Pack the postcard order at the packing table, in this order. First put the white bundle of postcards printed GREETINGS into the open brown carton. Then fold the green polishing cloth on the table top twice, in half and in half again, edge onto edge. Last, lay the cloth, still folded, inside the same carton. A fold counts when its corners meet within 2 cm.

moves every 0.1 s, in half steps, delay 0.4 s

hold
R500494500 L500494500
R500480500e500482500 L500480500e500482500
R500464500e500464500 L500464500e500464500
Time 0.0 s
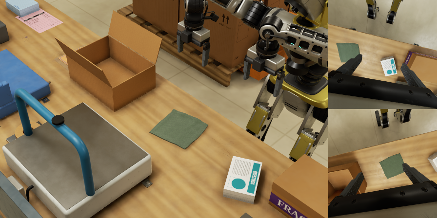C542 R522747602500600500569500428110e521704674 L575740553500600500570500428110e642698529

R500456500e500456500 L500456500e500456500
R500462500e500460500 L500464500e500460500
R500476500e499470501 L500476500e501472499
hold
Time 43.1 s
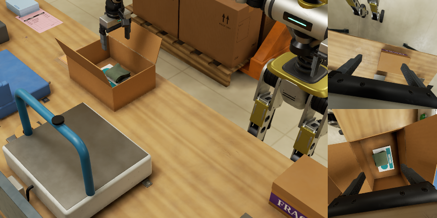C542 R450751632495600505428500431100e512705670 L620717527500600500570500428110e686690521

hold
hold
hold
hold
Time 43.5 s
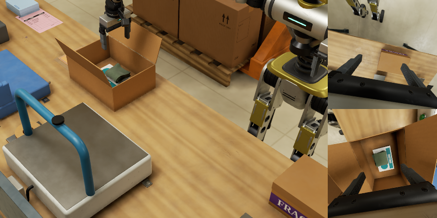C542 R450751632495600505428500431100e512705669 L620717527500600500570500428110e686690521

hold
hold
hold
hold
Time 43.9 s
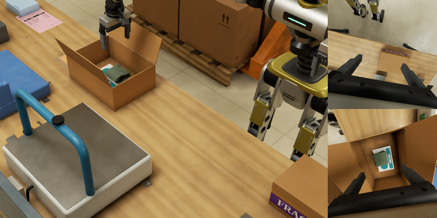C542 R450751632495600505428500431100e512705669 L620717527500600500570500428110e686690521

done
